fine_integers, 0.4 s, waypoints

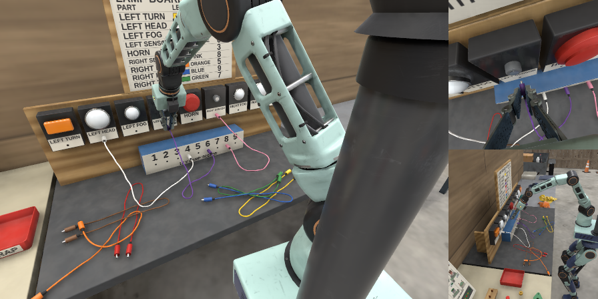R 647 215 201, 49 7 -87, 14 -99 0, 13. Base. Camera -158 268 558, 81 -28 -52, -33 -94 -1
64702,21493,20092,-29888,-2137,-7999,1254,0,0,0

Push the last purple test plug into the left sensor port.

65996,21706,19721,-29880,-2169,-8018,0,2,0,0
